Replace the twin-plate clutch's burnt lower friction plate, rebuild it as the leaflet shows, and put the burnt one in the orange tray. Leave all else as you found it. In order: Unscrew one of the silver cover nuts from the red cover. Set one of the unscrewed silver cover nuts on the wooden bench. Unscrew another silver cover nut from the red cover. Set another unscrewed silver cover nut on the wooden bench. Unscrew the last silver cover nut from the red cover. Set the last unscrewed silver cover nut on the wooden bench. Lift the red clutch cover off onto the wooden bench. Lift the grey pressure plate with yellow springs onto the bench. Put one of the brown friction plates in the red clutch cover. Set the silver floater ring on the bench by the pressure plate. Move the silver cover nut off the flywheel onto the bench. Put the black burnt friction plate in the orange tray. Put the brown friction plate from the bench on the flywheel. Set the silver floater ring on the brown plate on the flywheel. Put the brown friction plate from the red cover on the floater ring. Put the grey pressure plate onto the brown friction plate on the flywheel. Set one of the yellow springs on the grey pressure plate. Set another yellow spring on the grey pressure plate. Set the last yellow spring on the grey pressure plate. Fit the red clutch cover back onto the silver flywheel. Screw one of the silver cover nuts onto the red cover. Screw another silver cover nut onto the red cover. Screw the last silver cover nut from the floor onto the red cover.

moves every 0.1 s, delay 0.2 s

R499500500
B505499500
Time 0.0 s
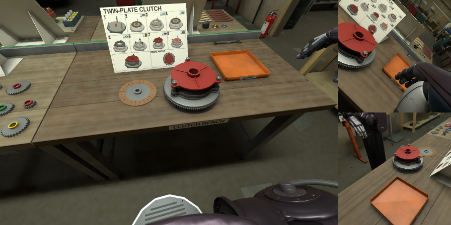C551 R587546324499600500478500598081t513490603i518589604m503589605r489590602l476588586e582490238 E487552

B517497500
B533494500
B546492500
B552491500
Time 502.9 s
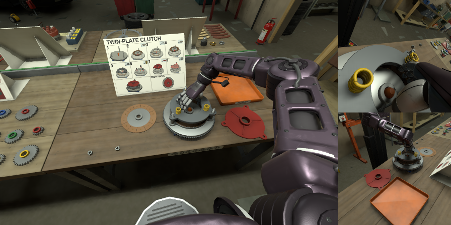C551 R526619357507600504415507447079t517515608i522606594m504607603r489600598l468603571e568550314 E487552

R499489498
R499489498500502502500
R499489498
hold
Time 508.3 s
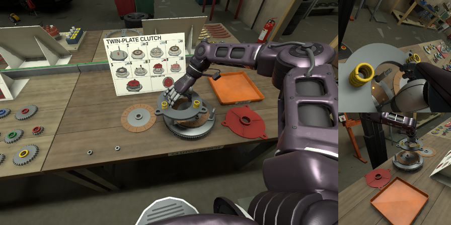C551 R510606351505600503414506449079t523516608i520607593m502607603r488599599l468603571e566542315 E487552

R474492489e488493504
R474492489
R473493489499501502500
R473493489
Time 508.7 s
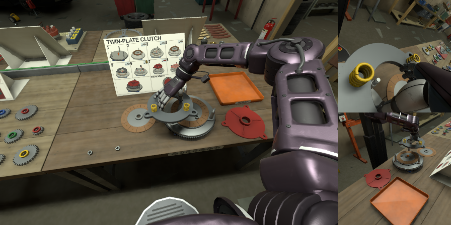C551 R501606348505600503414506449079t523516608i520607593m502607603r488599599l468603571e562540316 E487552

R473493489
R474492488500500501500
R475492488
R476492489e484496504
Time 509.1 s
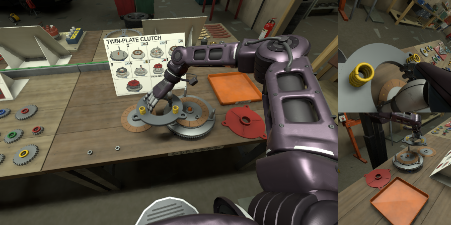C551 R490606345505600502414506450079t523516608i520607593m502607603r488599599l468603571e557540318 E487552

R478493490499501502500e484496504
R479493490
R480493490
R481492491
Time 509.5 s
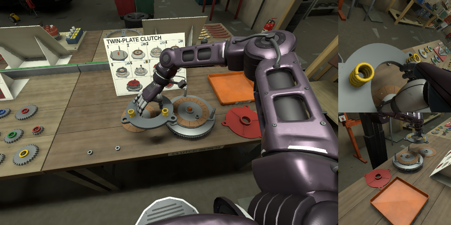C551 R481606342505600502413506450079t523516608i520607593m502607603r488599599l468603571e551539320 E487552

R483492491
R484493491
R487493493
R490493494
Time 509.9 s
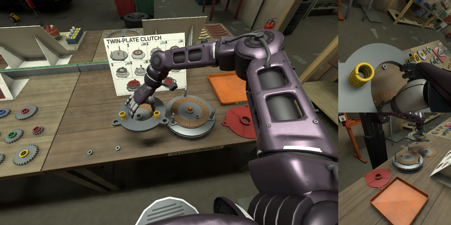C551 R474606339505600502413506451079t523516608i520607593m502607603r488599599l468603571e545539321 E487552

R493492496499501501500
R495492496
R497492497500500501500
hold
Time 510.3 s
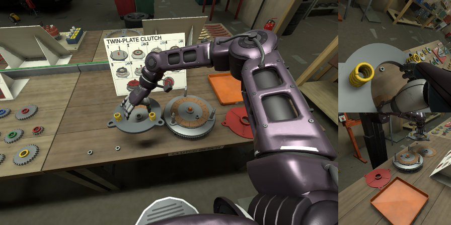C551 R470606337505600501413505451079t523516608i520607593m502607603r488599599l468603571e542539321 E487552

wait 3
R500494498
hold
R500493498
hold
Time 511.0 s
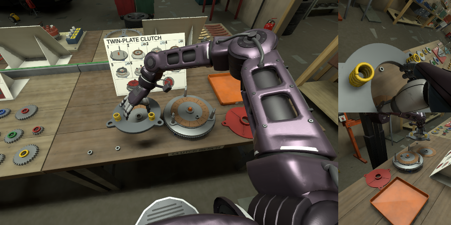C551 R470606337505600502413506451079t523516608i520607593m502607603r488599599l468603571e542539321 E487552

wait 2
R498494498
R496494497
R494495496e493499501
R492496496e492499501
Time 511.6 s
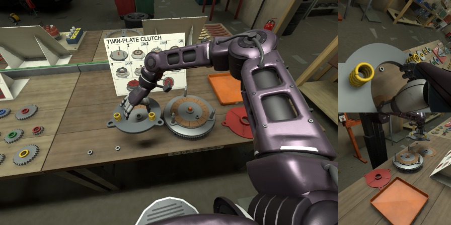C551 R469606338505600502413506451079t523516608i520607593m502607603r488599599l468603571e541539322 E487552

R490497495
R488498494
R485498492499501501500
R484498492
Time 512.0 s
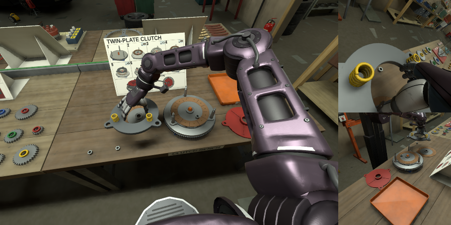C551 R466608337506600502413506451079t523516608i520607593m502607603r488599599l468603571e538539322 E487552

R482499492
R483501492
R482502491
R481503491
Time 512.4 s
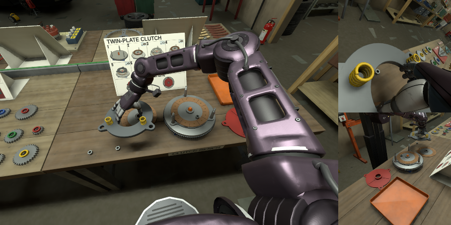C551 R461610335506600502413506452078t523516608i520607593m502607603r488599599l468603571e534540322 E487552

R480504491499501502500
R480505490
R480504491
R481505491
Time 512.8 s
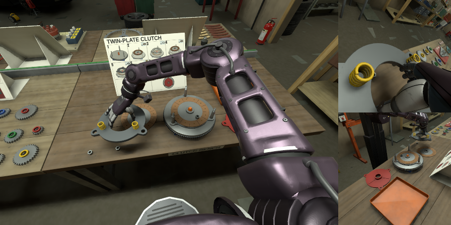C551 R453614332506600501412506452078t523516608i520607593m502607603r488599599l468603571e527544322 E487552

R481506491
R482507491500501501500
R482506492
R484506492
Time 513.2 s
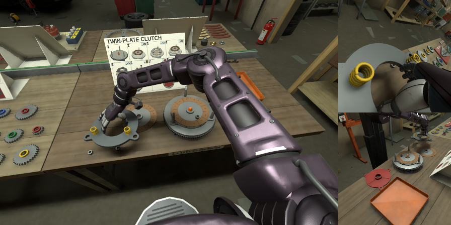C551 R445619329506600501412506452078t523516608i520607593m502607603r488599599l468603571e520548321 E487552

R485506492499500502500
R485506492
R486505493
R488504494e490513496
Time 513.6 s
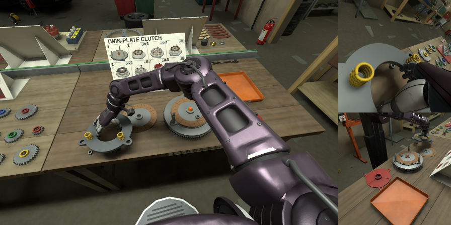C551 R437625327506600501412506453078t523516608i520607593m502607603r488599599l468603571e511555319 E487552

R490503495499501502500e493513496
R492503494
R493502495e495510497
R494501496500500501500e496510497
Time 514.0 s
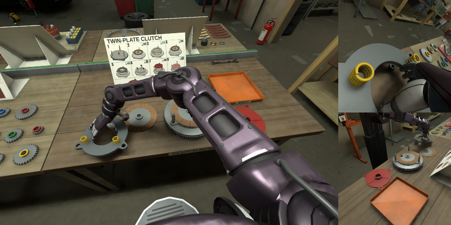C551 R433630325506600500412505453078t523516608i520607593m502607603r488599599l468603571e508559317 E487552

R496497496e498507498
R498495497e500504499
Re501503501
hold
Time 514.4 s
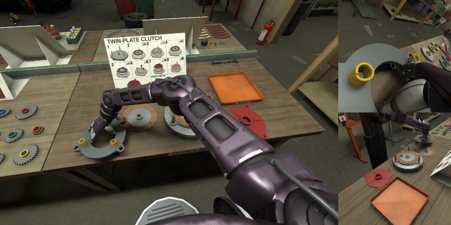C551 R430633324506600500411506454078t523516608i520607593m502607603r488599599l468603571e505564315 E487552

hold
hold
hold
hold
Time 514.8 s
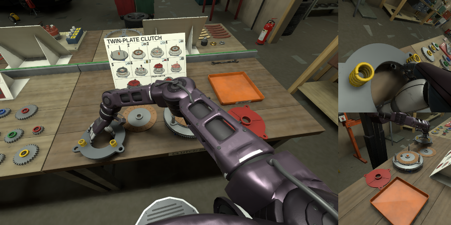C551 R430633324506600500411506454078t523516608i520607593m502607603r488599599l468603571e505564315 E487552

hold
R501493499
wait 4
R501494498
R501496498e502505500
R501497499e502508499
R500497499499500501500e500508499
R500498499e498510498
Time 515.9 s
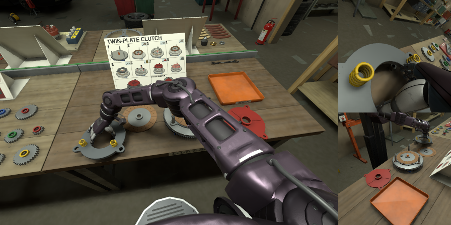C551 R430634324506600500411505454078t523516608i520607593m502607603r488599599l468603571e506565315 E487552

R500499498499500501500e497510498
R500498498e497507498
R500498498499500501500e497507499
R500497498e498506499
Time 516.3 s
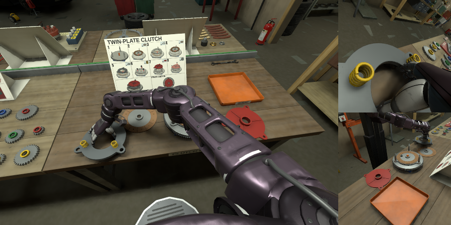C551 R430637324507600499412506454078t523516608i520607593m502607603r487599599l468603571e505571313 E487552

R501498499499500501500e498506500
R501496498e498505500
R501496498e499505500
Re499503499
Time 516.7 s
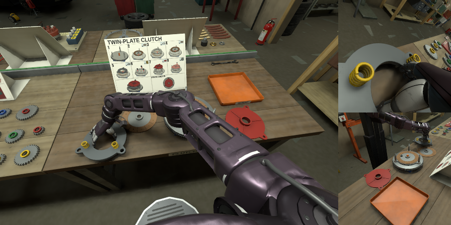C551 R430638324507600499412506454078t523516608i520607593m502607603r487599599l468603571e505573312 E487552

R500494498
hold
hold
R501493499
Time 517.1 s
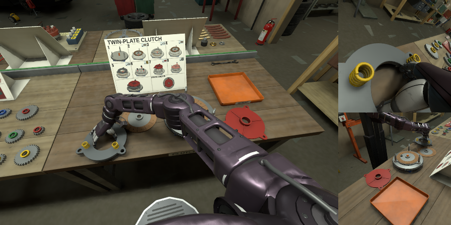C551 R430639324507600499412506454078t523516608i520607593m502607603r487599599l468603571e505575312 E487552

hold
hold
R500495498
R500496498e498506499
R500496497e499508499
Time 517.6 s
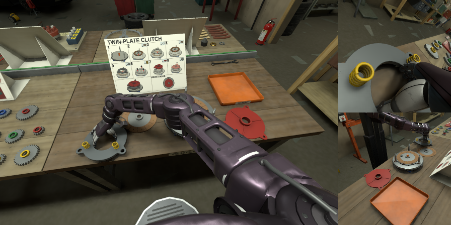C551 R430639324507600499412506454078t523516608i520607593m502607603r487599599l468603571e505575312 E487552

R500496498e499505500
R501496499e498502501
R501496499e498501501
Re498500500
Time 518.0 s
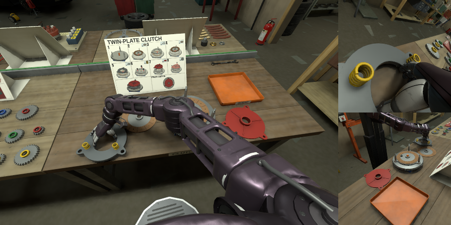C551 R430641324507600499412506454078t523516608i520607593m502607603r488599599l468603571e504577311 E487552

hold
hold
Rt492483497i494484508m501476504r500475502l507465516
Rt490489497i493461512m502440488r503441483l513435502
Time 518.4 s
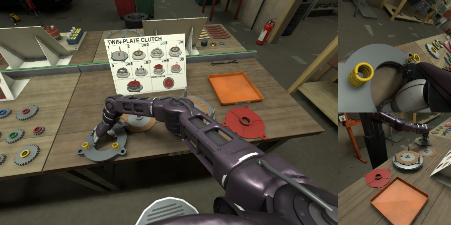C551 R430641324507600499412506454078t523516608i520607593m502607603r488599599l468603571e504578311 E487552

Rt490492497m504433458r505439456l513437472
R503505499500500498500t495501498i497475504r504464455
R502505500t498503499i499486500
R501500500t499503499i500488500
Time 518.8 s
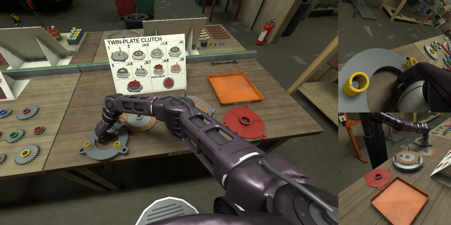C551 R429640325507600498412505454031t514510605i513569605m505537569r491534562l482533556e503578311 E487552

R501493500t499506500i500489500
R501488499t500510500i500496500
R501482499t500511500i500496500
R500475499t500508499i501490498e508484510
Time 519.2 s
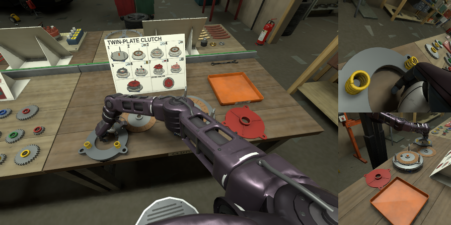C551 R430638325508600498412506454018t513516605i513557605m505536562r492534555l482533550e504576312 E487552

R501468500t502523492i504473489m500500498r500500498l500500498
R504465500t500505499i500495499m499500500r499500500l500500499
R504470499t501515495i501491496m500500498r500500498l500500499
Rt500492503i498514505m500500501r500500501l500500501
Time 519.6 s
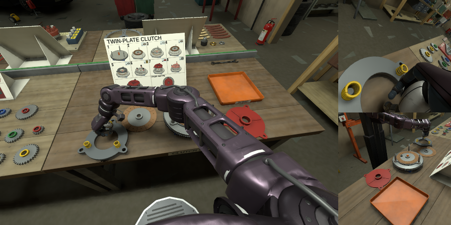C551 R430625325507600499412506454000t513532602i516541601m505536561r492534554l482533549e508568316 E487552

R500496499i498512504
Ri498511503
hold
hold
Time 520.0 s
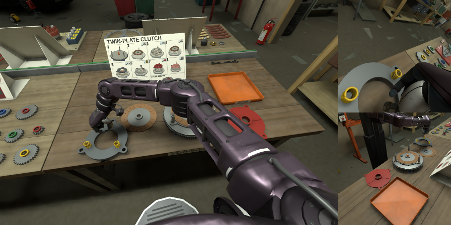C551 R431622325508600498412506454006t513526604i513552605m505536562r492533555l482533550e509567317 E487552

hold
R499500499
hold
R499500499
hold
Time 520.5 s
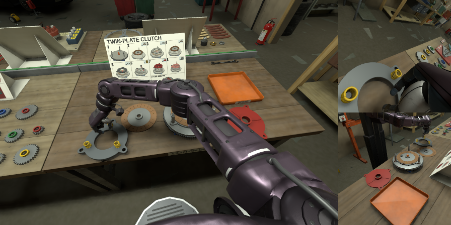C551 R431622325508600498412506454009t513524605i513554605m505536562r492534555l482533550e509567317 E487552

hold
Rt499499500i500502500m500500501
Rt499492502i500511502m499501510
Rt499480501i502522501m499510527
Rt500472499i505528499m499533538
Rt501474497i504522498m500550531
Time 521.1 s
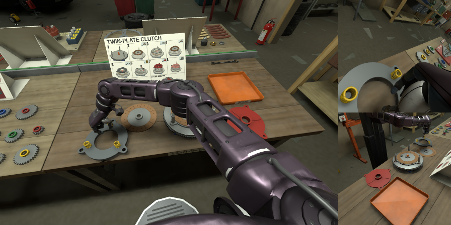C551 R431622325508600498412506454024t512515606i513566607m504537575r492534555l482533550e509567317 E487552

Ri505514497m501538514
Rm501523502
Rm501509499
Ri501503499
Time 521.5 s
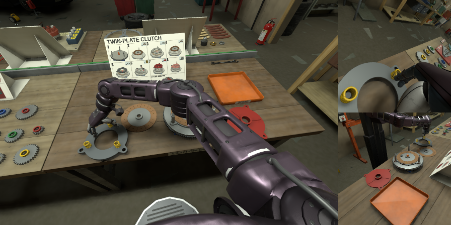C551 R431622325508600498412506454081t513490603i519586605m505585605r492534555l482533550e509567317 E487552

R509494501500502501500t500511501i501490500m500488500
R524483505501506502500m500487500
R538475509501509503500t499513501i500490500m500488500
R543473510500510503500t500506501i500501500m500498500e554482513
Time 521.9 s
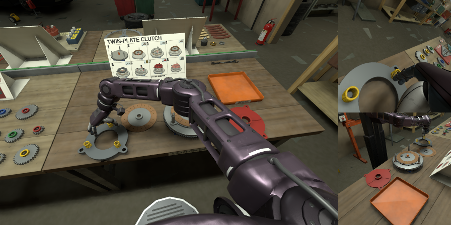C551 R434620326507600498411505455073t513495604i520580606m505582605r492534555l482533550e511566318 E487552

R543474510500510503500t501522499i499492500m500490499r500500498l500500498
R542476510500509502500t500507500i500496500m500496500r500501500l501500500
R543480510500509502500t501521497i499488500m500489499r500501498l500500499
R544486512500509501500t499490500i500502500m500503501r500500501l500500501
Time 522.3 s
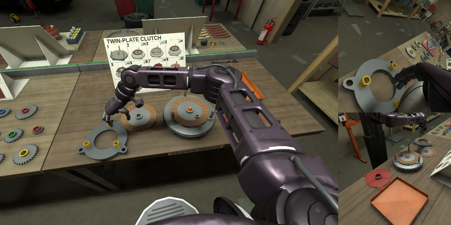C551 R452608331502600499405501470044t513515605i519571606m505570605r492534554l482533549e537558323 E487552

R546491514500510501500e545492493
R545495516499510500500
R545498516499510500500
R544500515500509499500
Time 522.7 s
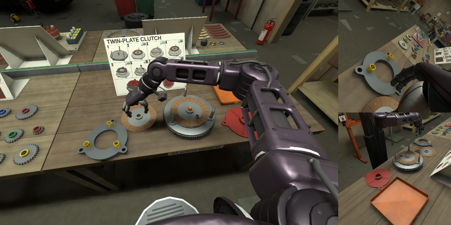C551 R471604337499600499401499484054t512507605i519573606m505573606r492534555l482533550e556556320 E487552

R544500516500509499500
R544500518500509499500
R545501518500509500500e531497484
R546501517500511500500
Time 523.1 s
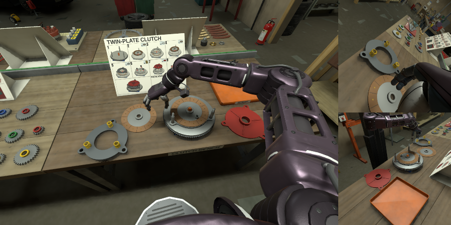C551 R490605343500600499400500497056t512505605i520573606m505573606r492534555l482533550e570556314 E487552

R546503516500511499500
R545507517500510499500
R543513516500509500500
R542519515500509500500
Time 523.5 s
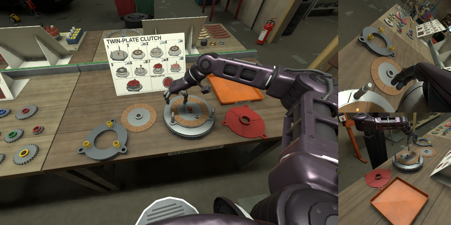C551 R507605350500600499400500510056t512505605i520573606m505573606r492534555l482533550e579555308 E487552

R531521511500508499500
R515519505
R503517501e500503499
R498517499
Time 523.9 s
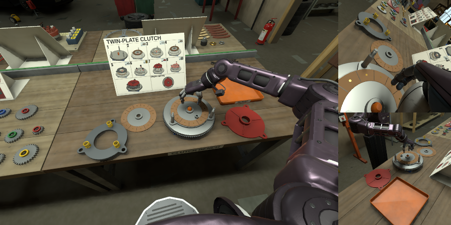C551 R522614355500600498402500522056t512505605i520573606m505573606r492534555l482533550e586559302 E487552

R498513499
R499507498
hold
hold
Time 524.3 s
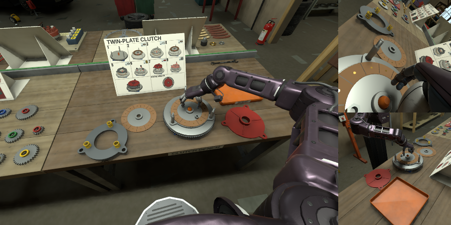C551 R522619355500600499402500522056t512505605i520573606m505573606r492534555l482533550e585560303 E487552

hold
hold
hold
R498499500
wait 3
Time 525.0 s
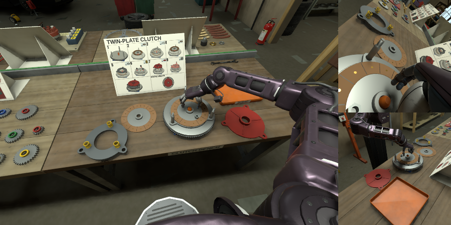C551 R522619355500600499402500522056t512505605i520573606m505573606r492534555l482533550e585561303 E487552

R499503499t500503500i500497500m500498500
R499506499
R499507499
R500506500t500503500m500497500
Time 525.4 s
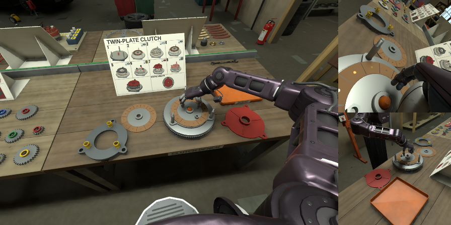C551 R522620355500600499402500522054t512506605i519572606m505572606r492534555l482533550e585561303 E487552

R500507500t501513499i500495500m500492499r500500498l501500498
R499507499t500503499i500499499m500497499r500500501l501500500
Rt500497500i500501500m500502500r500500501
Rm500505500l500500501
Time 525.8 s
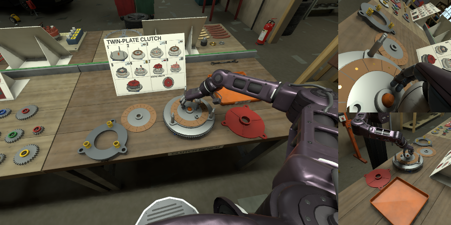C551 R522624356500600499402500522039t513515604i519567606m505566605r492534554l482533549e584563303 E487552

Rt500496500
hold
hold
R500501499
R500503499
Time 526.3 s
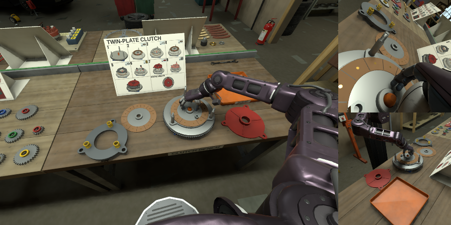C551 R522624356500600499402500522050t513508604i520570606m505571605r492534556l482533550e584563303 E487552

R499504499
R499503499
R499502499
hold
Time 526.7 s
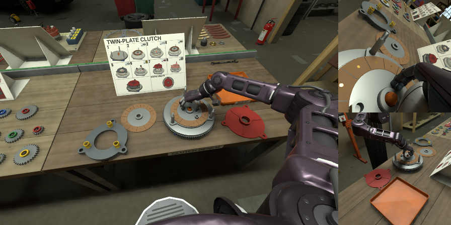C551 R522625356500600499402500522050t512508604i519570606m505571605r492534556l482533550e584563303 E487552

Ri501501499
hold
hold
Rt500506500i500494500m500495500
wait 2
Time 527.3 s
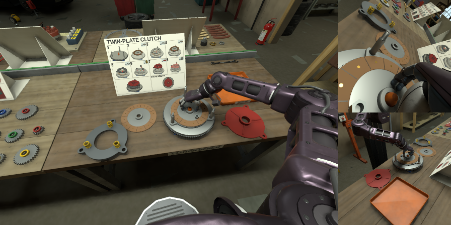C551 R522625356500600499402500522049t513508604i520569605m505570605r492534556l482533550e584563303 E487552

Rt500505500i500495500m500496500
Ri500496500m500496500
Rt500505500i500496500m500496500
Ri500501500m500496500
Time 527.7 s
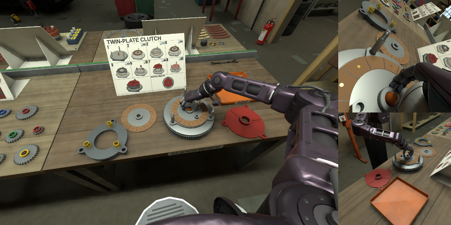C551 R522625356500600499402500522041t512511604i520563605m505565605r492534556l482533550e584563303 E487552

Rt500505500m500496500
Rt500505500m500501500
Ri499497500m500498500
R499501499t501512498i499493499m500495499r500500498l500500498
R499500499t502519496i499490499m500491498
R499498499t502519495i499491498m500491497r500500497
R499497499t502520495i499489498m500490497l501500498
R499495499t501516496i499490498m500491497r500500498
